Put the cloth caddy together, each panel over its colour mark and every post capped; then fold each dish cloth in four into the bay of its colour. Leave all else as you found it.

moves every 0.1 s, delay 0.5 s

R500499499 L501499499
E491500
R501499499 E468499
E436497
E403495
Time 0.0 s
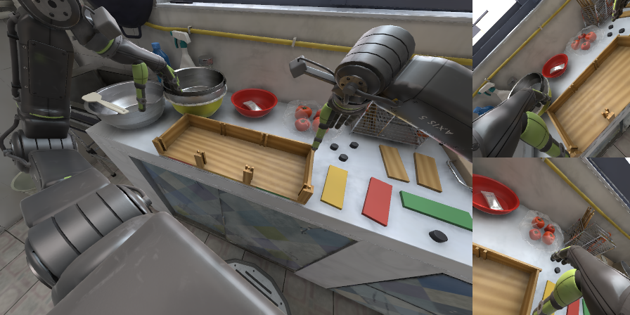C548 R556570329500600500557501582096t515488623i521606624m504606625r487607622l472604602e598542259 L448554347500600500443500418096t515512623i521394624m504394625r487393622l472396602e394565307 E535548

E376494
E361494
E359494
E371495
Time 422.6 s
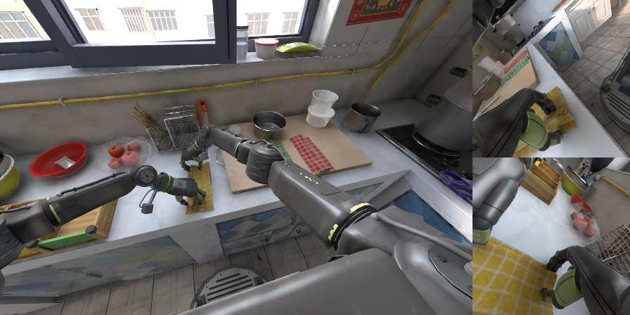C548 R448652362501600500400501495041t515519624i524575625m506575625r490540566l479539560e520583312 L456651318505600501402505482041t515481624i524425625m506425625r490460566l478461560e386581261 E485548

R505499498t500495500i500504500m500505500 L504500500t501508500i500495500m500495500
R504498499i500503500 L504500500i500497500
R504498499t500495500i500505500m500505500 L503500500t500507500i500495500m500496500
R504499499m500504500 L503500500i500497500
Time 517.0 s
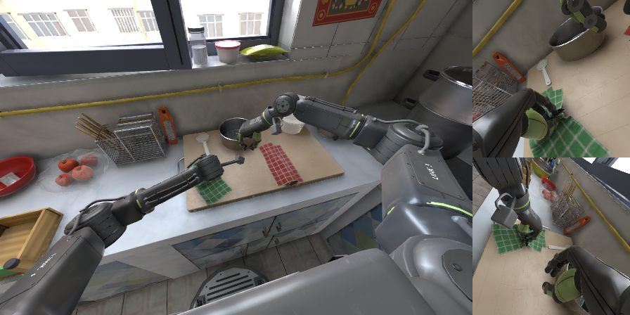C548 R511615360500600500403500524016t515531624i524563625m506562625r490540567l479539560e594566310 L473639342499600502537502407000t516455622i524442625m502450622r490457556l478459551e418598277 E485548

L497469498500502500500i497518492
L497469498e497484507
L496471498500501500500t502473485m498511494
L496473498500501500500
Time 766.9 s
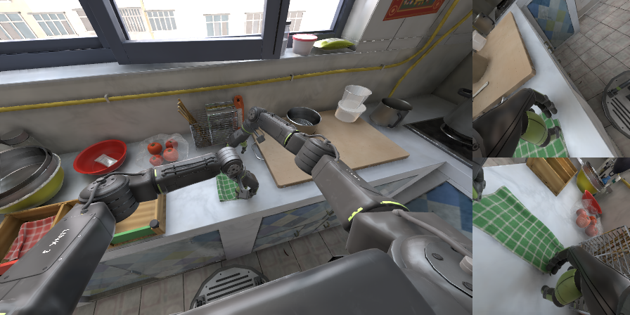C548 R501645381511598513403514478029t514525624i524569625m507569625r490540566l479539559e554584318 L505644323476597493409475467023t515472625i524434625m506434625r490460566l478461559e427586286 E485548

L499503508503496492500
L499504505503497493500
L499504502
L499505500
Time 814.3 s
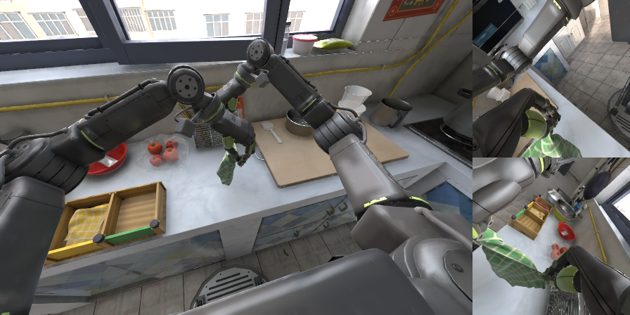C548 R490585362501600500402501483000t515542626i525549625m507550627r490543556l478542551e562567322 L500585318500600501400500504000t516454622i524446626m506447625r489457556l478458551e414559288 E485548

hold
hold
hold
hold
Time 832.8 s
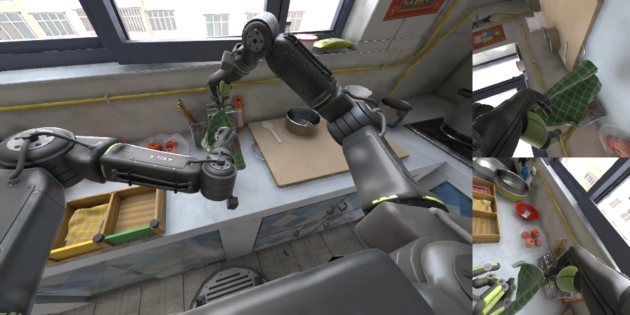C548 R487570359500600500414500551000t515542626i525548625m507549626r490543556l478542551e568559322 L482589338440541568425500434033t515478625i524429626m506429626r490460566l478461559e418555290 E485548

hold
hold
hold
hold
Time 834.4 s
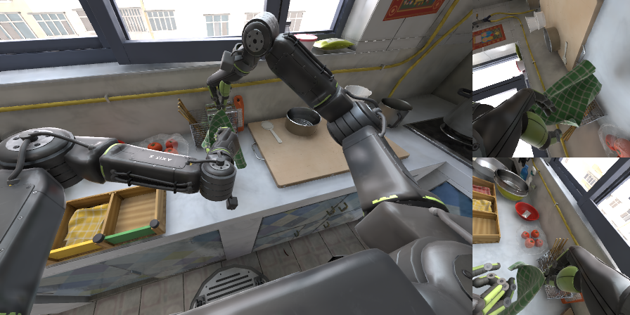C548 R487570359500600500414500551000t515542626i525548625m507549626r490543556l478542551e568559322 L481589338440541568425500434033t515478625i524429626m506429626r490460566l478461559e418555290 E485548

L493496512t500499500i500502500m500501500
L493499511t500494499i500504499m500503499r500499499
L492502509t500499500i500502500m500501500
L491503509t500499500m500501500
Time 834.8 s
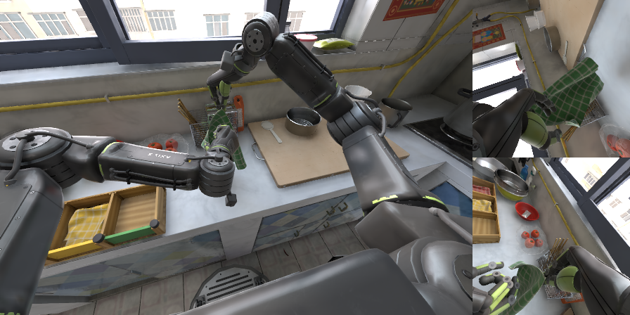C548 R487570359500600500414500551000t515542626i525548625m507549626r490543556l478542551e568559322 L480588342440541568425500434033t515478625i524429626m506429626r490460566l478461559e416554289 E485548

L490503509t500497500i500505500m500504500
L491502507t500496500i500506500m500505500r500500501
L493502505t500496500i500506500m500505500
Lt500496500m500504500
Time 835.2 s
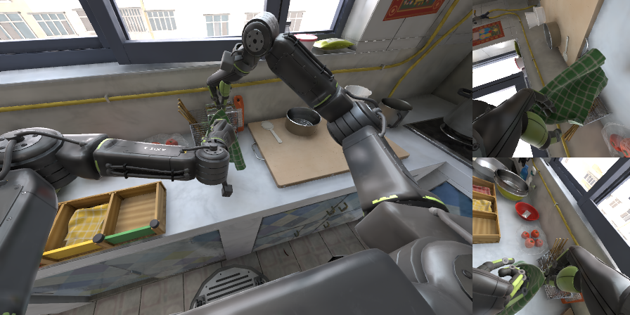C548 R487570359500600500414500551000t515542626i525548625m507549626r490543556l478542551e568559322 L478588346440541568425500434028t515475624i524432625m506431625r490460566l478461559e414554288 E485548

L499500500t500498500m500501500
Lt501491497i499505498m500504498r500500498l501500499
Lt501484495i499509497m500508497r500500497l501500497
Lt501482494i499510497m499509497
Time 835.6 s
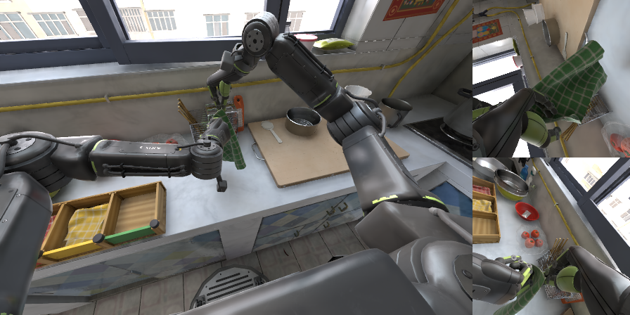C548 R487570359500600500414500550000t515542626i525548625m507549626r490543556l478542551e569559322 L474590351440541568425500434020t515471624i524437626m506435625r490459566l478461559e411555287 E485548

L499500498t501488496r500500497l501500497
L499501498i499505498m500504498r500500497
L499503497t501491497i499506498m500505498l500500498
L499505496r500500497l500500498e500500500
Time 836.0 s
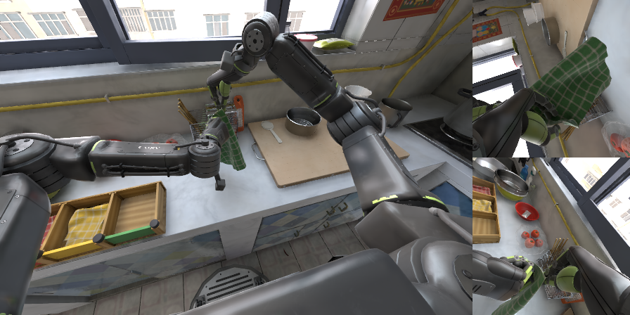C548 R487570359500600500414500550000t515542626i525548625m507549626r490543556l478542551e568559322 L473590351440541568425500434010t516465623i523441625m506439624r490459565l479461559e411555287 E485548

L499506495i499507498l500500498
L498506496t501490496m500506498r500499497l500499498
L498507496l500499498
L498507496r500499498
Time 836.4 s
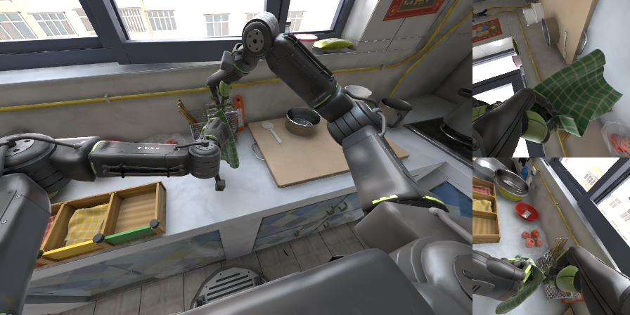C548 R487570359500600500414500551000t515542626i525548625m507549626r490543556l478542551e569559322 L473590351440541569425500434000t516458621i523445624m506444623r490460562l479461555e411556287 E485548

L499507495t501489496i498507497l500499499
L498506495m499507497r499499499
L498507496i498508497r499499499l500499499
L497508496
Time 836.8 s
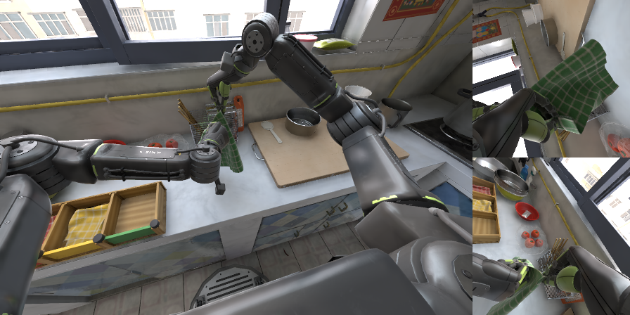C548 R487571359500600500414500550000t515542626i525549625m507549626r490543556l478542551e568560322 L473594349440541569425500434000t516458621i524446624m506444623r490459558l479460553e411557287 E485548

L498508496r500499499
L498507496
L498505497
hold
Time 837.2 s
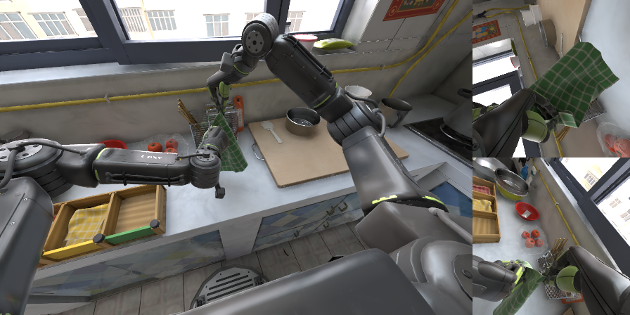C548 R487571359500600500414500551000t515542626i525549625m507549626r490543556l478542551e569560322 L473596348440541569425500434000t515458621i523446624m506443624r490458557l478459551e411559287 E485548

hold
hold
hold
hold
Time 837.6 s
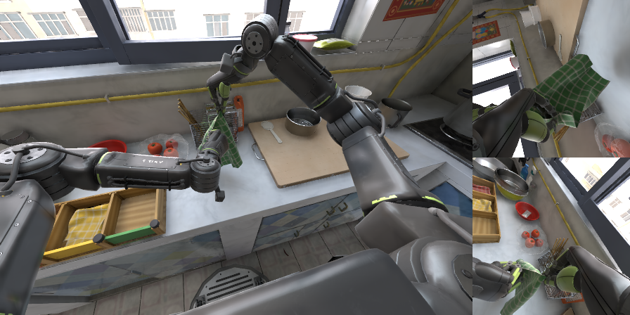C548 R487571359500600500414500551000t515542626i525550625m507549626r490543556l478542551e569560322 L473599347440540569425500434000t515457621i523446624m505443624r490457556l478458551e411560286 E485548

hold
hold
hold
hold
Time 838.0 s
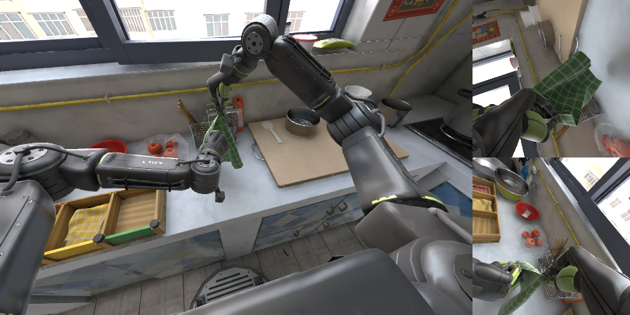C548 R487572359500600500414500551000t515542626i525550625m507549626r490543556l478542551e569560322 L473599347440540569425500434000t515457621i523446624m505443624r490457556l478458551e411560286 E485548

hold
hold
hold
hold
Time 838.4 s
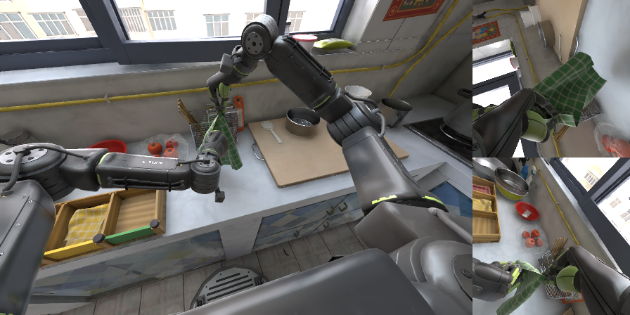C548 R487572359500600500414500551000t515542626i525550625m507549626r490543556l478542551e569560322 L473599347440540569425500434000t515457621i523446624m505443624r490457556l478458551e411560286 E485548

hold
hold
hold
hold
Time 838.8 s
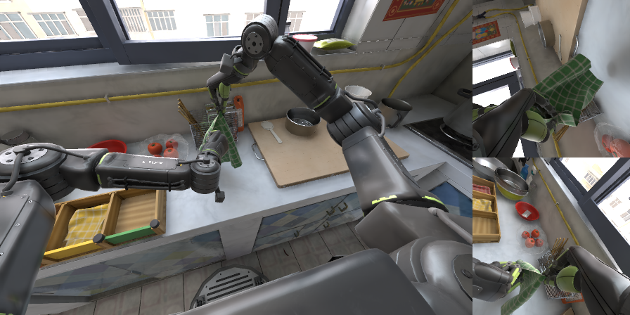C548 R487572359500600500414500551000t515542626i525550625m507549626r490543556l478542551e569560322 L473599347440540569425500434000t515457621i523446624m505443624r490457556l478458551e411560286 E485548

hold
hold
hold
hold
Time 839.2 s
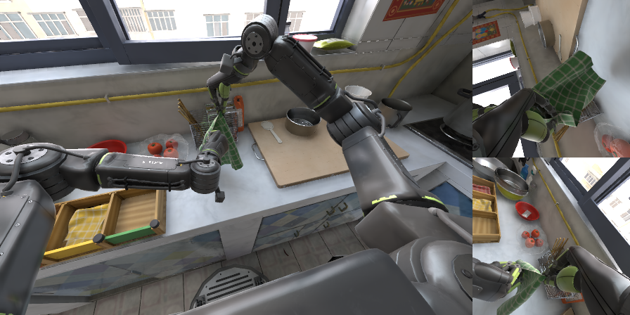C548 R487572359500600500414500551000t515542626i525550625m507549626r490543556l478542551e569560322 L473599347440540569425500434000t515457621i523446624m505443624r490457556l478458551e411560286 E485548

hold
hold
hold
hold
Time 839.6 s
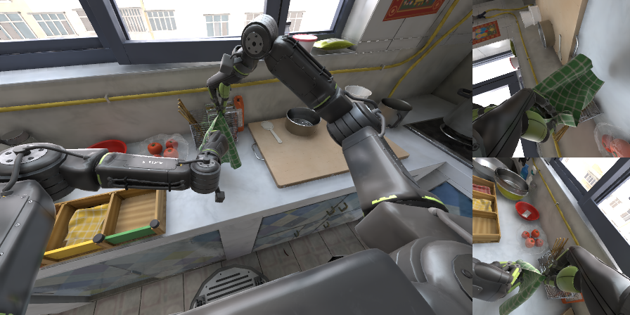C548 R487572359500600500414500551000t515542626i525550625m507549626r490543556l478542551e569560322 L473599347440540569425500434000t515457621i523446624m505443624r490457556l478458551e411560286 E485548

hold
Lt502493498i499506498m500506498
L498501499t502494498m500505498
L498500499t502498500i500503499m501503499r500501502l500501501
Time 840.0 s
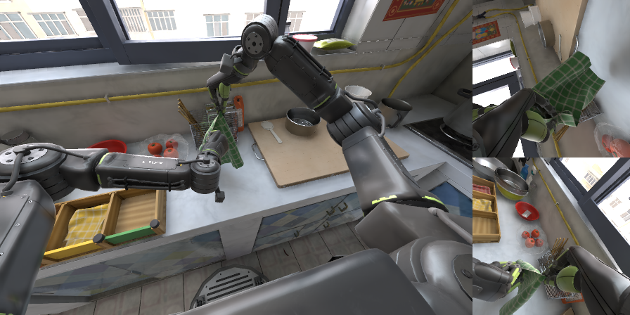C548 R487572359500600500414500551000t515542626i525550625m507549626r490543556l478542551e569560322 L473599347440540569425500434000t515457621i523446624m505443624r490457556l478458551e411560286 E485548

Lt501504501i501498500m501500500r500501503l501502505
Lt501508503i501495501m500498501r500502508l501503506
L498501498t501509502i501494501m500497501r500501505l501501507
L499502498l500500504
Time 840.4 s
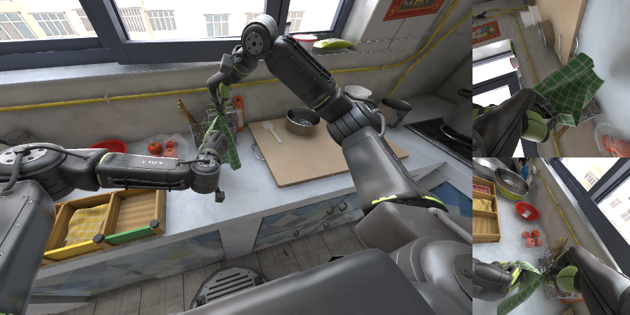C548 R487572359500600500414500551000t515542626i525550625m507549626r490543556l478542551e569560322 L473599347440540569425500434000t514457622i523445625m505443624r490457556l478458551e411560286 E485548

L500504497t500502500r500500502l500500503
L500504496r500500502
L499504496r500500502
L499504496r500500502
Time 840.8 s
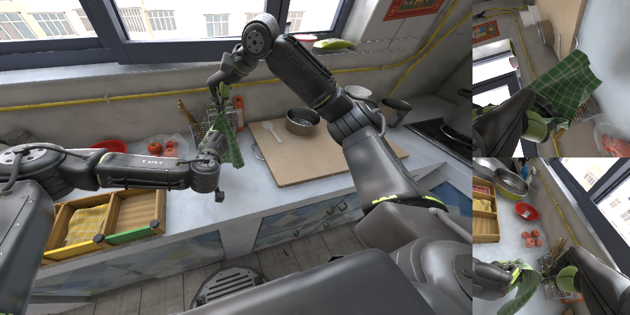C548 R487571359500600501414500551000t515542626i525549625m507549626r490543556l478542551e569560322 L472599347440541568425500434006t515463624i524442625m506442625r490459562l479461556e410560286 E485548

L499505496
L499505496
L499505496
L499505496
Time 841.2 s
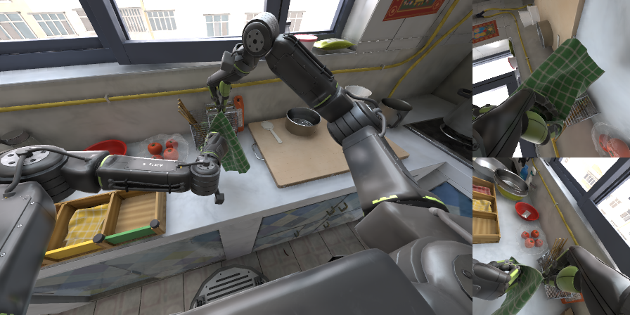C548 R487571359500600500414500551000t515542626i525549625m507549626r490543556l478542551e569560322 L472601346440541568425500434012t515467624i524440626m506440625r490459565l479461560e410562286 E485548

L499505497e499500500
L499504497
L499503497
hold
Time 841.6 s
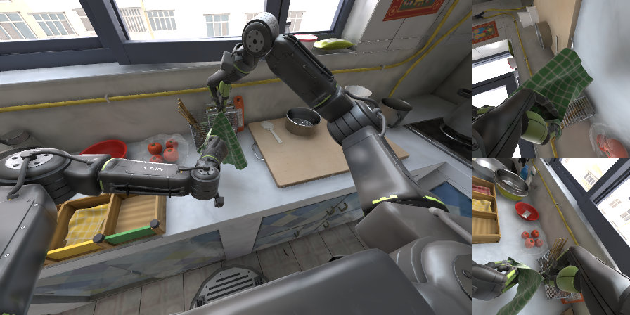C548 R487571359500600500414500551000t515542626i525549625m507549626r490543556l478542551e569560322 L472604345440541568425500434012t515466624i524440626m506440625r490460566l479461560e410564286 E485548

hold
hold
hold
hold
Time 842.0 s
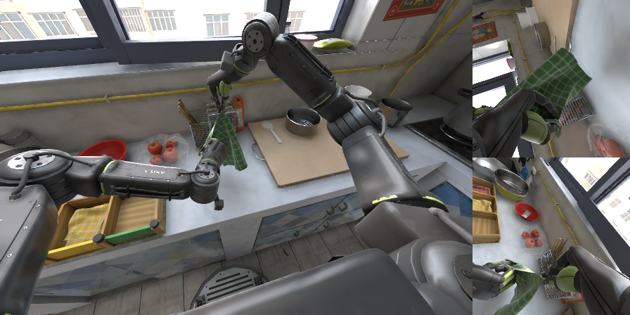C548 R487571359500600500414500551000t515542626i525549625m507549626r490543556l478542551e569560322 L472606344440541569425500434011t515466624i524440626m506440625r490460566l479461560e410564286 E485548

hold
hold
hold
hold
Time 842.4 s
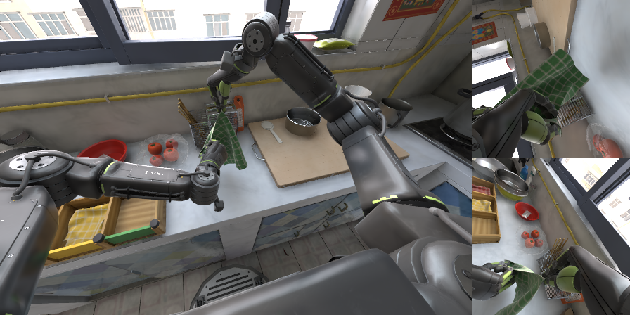C548 R487571359500600500414500551000t515542626i525549625m507549626r490543556l478542551e568559322 L472606344440541568425500434011t515466624i524440626m506440625r490460566l479461560e410564286 E485548

hold
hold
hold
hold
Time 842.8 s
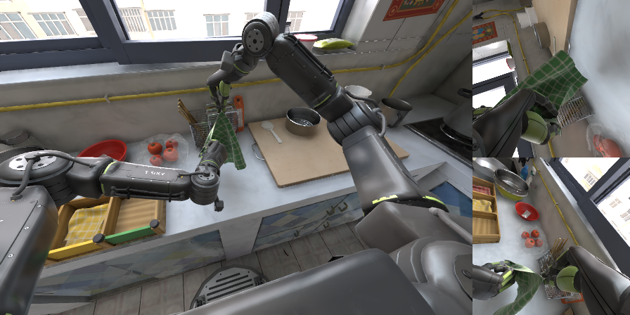C548 R487571359500600500414500551000t515542626i525549625m507549626r490543556l478542551e568559322 L472606344440541568425500434011t515466624i524440626m506440625r490460566l479461560e410564286 E485548

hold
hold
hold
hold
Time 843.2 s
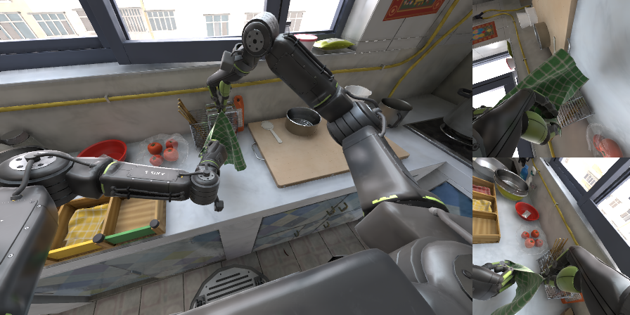C548 R487571359500600500414500551000t515542626i525549625m507549626r490543556l478542551e568560322 L472606344440541568425500434011t515466624i524440626m506440625r490460566l479461560e410564286 E485548

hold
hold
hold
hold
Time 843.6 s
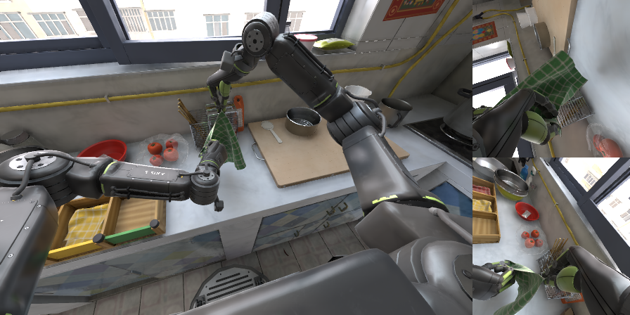C548 R487571359500600500414500551000t515542626i525549625m507549626r490543556l478542551e569560322 L472606344440541568425500434011t515466624i524440626m506440625r490460566l479461560e410564286 E485548

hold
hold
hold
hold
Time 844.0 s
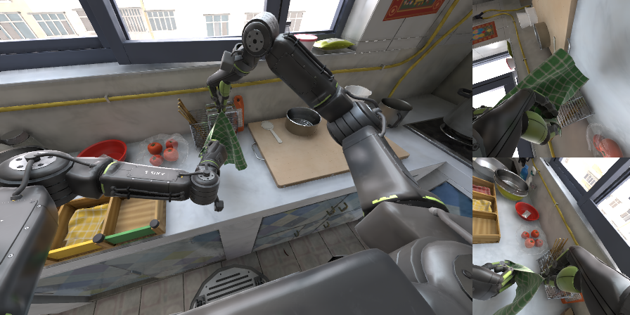C548 R487571359500600500414500551000t515542626i525549625m507549626r490543556l478542551e569560322 L472606344440541568425500434011t515466624i524440626m506440625r490460566l479461560e410564286 E485548

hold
L499501498
L498503497
L498504496
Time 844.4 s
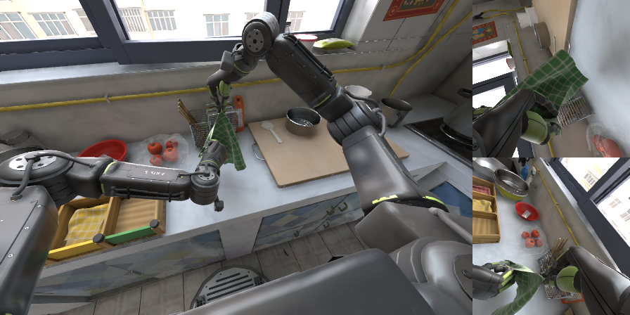C548 R487571359500600500414500551000t515542626i525549625m507549626r490543556l478542551e569560322 L472606344440541568425500434011t515466624i524440626m506440625r490460566l479461560e410564286 E485548

L498504496
L498505497
L498506497
L498507496
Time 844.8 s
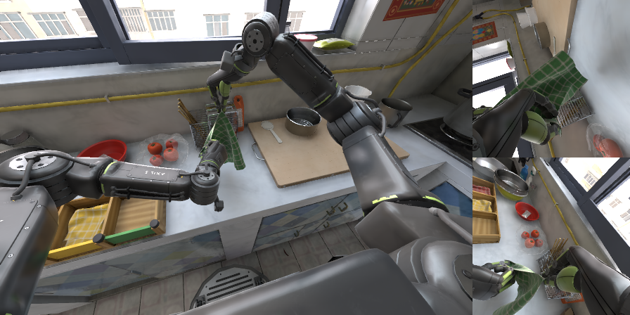C548 R487571359500600500414500551000t515542626i525549625m507549626r490543556l478542551e568560322 L471607344440541568425500434011t515466624i524440626m506440625r490460566l479461560e410565286 E485548

L498506496
L498505497
L498503497
hold
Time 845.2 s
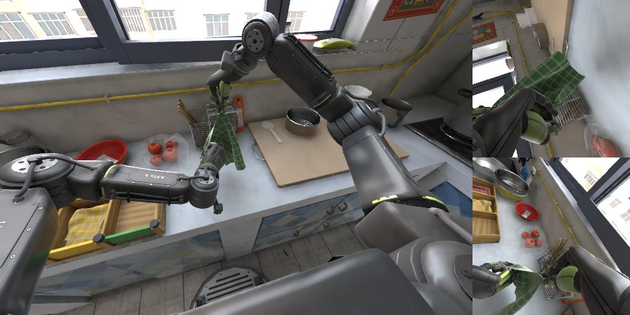C548 R487571359500600500414500551000t515542626i525549625m507549626r490543556l478542551e569560322 L471609343440541568425500434011t515466624i524440626m506440625r490460566l479461560e409566285 E485548

hold
hold
hold
hold
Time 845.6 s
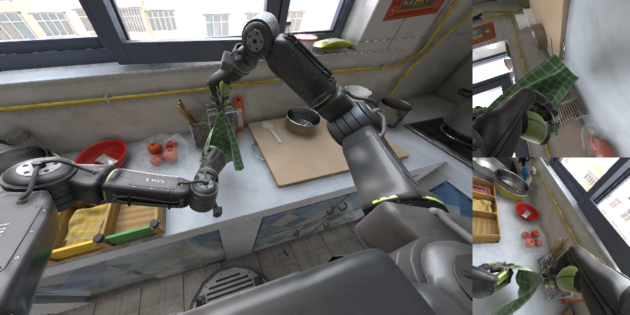C548 R487571359500600500414500551000t515542626i525549625m507549626r490543556l478542551e568560322 L470612342440541568425500434011t515466624i524440626m506440625r490460566l479461560e409568285 E485548

hold
hold
hold
hold
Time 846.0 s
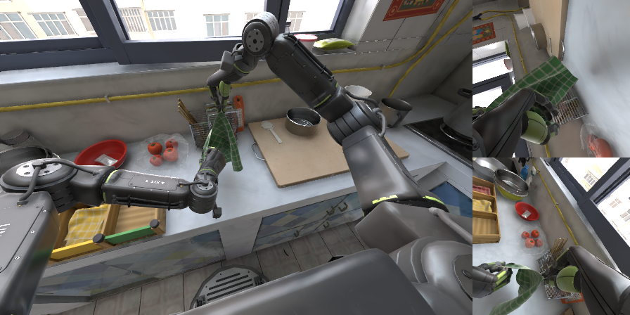C548 R487571359500600500414500551000t515542626i525549625m507549626r490543556l478542551e568559322 L470612341440541568425500434011t515466624i524440626m506440625r490460566l479461560e409568285 E485548

hold
hold
hold
hold
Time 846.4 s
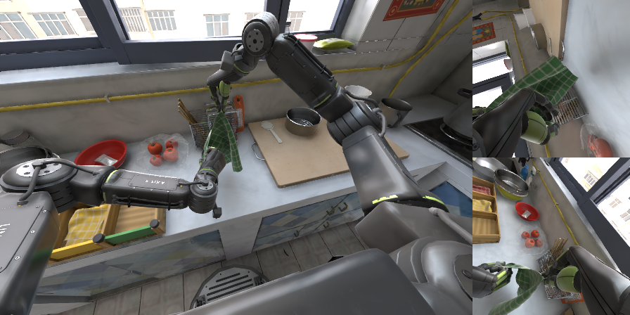C548 R487571359500600500414500551000t515542626i525549625m507549626r490543556l478542551e569559322 L470612341440541568425500434011t515466624i524440626m506440625r490460566l479461560e409568285 E485548

hold
hold
L500499498t500502501i500498500m500498500
L501498497t500507501i500494500m500494500
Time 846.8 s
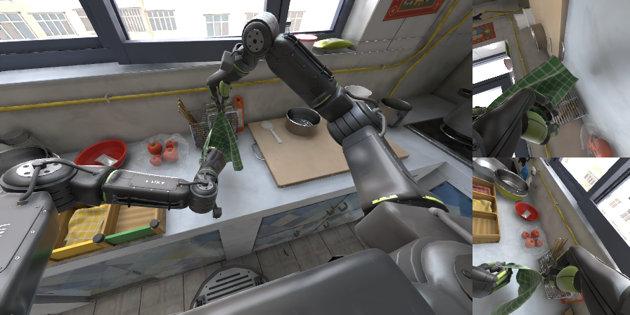C548 R487571359500600500414500551000t515542626i525549625m507549626r490543556l478542551e568559322 L470612341440541568425500434011t515466624i524440626m506440625r490460566l479461560e409568285 E485548

L503497496499500500500t500506500m500494500
L504495495499500499500
L505493494498500498500
L506492494496500497500t500503500i500497500m500497500
L506490493495500496500
